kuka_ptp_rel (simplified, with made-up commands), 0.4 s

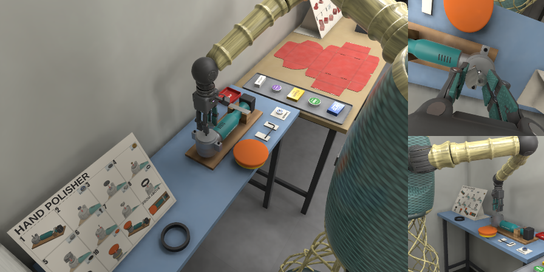R joints 103 39 57 112 91 63 -110, 672 -132 162, 0 0 -100, 0 100 0, 40. Torso joints 803. Base. Camera 162 527 929, 44 -55 -71, -80 -59 -4

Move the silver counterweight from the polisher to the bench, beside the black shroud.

PTP_REL {A1 0.45, A2 0.40, A3 0.67, A4 0.28, A5 0.55, A6 0.86, A7 -0.26}
GRIP(1.4)
SET_torso({t1 3.1})
